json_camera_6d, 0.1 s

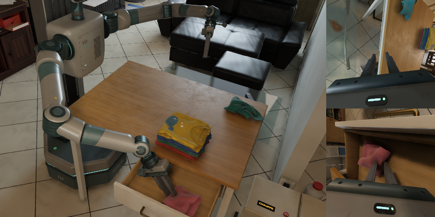R 33 361 1255, 47 82 33, -78 21 59, 24. L 257 -321 1790, -15 98 12, -10 11 -99, 36. Base. Camera 1728, 7 -78 -62
{"right": {"position": [0.033, 0.361, 1.255], "rotation": [-0.411, 0.538, -0.736, -0.780, 0.210, 0.589], "gripper": 0.024}, "left": {"position": [0.257, -0.321, 1.790], "rotation": [0.984, 0.159, -0.078, -0.096, 0.105, -0.990], "gripper": 0.036}, "base": [0.000, 0.000, 0.000]}

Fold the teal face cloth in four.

{"right": {"position": [0.031, 0.358, 1.253], "rotation": [-0.412, 0.538, -0.736, -0.780, 0.209, 0.589], "gripper": 0.024}, "left": {"position": [0.256, -0.321, 1.790], "rotation": [0.984, 0.159, -0.078, -0.095, 0.105, -0.990], "gripper": 0.036}, "base": [0.000, 0.000, 0.000]}
